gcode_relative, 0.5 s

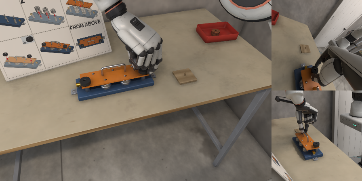R 622 143 73, 0 0 -100, -76 -65 0, 16, tips 21 40 177, 22 91 177, 9 64 89, -14 61 79, -31 59 72. Camera 139 359 507, 65 -25 -72, -36 -93 0

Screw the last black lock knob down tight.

G91 G1 X-1.5 Y-0.4 Z-0.4 A-0.1 B0.2 C-8.2 S1.5
